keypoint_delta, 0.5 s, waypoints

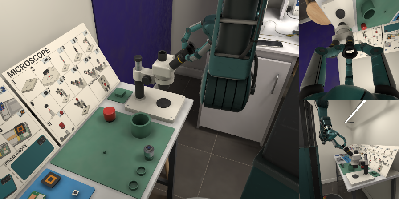R 122 394 728, -60 76 27, -77 -46 -44, 27, tips 0 -21 151, 20 12 151, -18 10 151. Base. Camera 677, -1 63 78, 100 1 0

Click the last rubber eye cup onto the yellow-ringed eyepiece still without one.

R493509502488493493511507506t500520489i473484483m527484482 B500500500
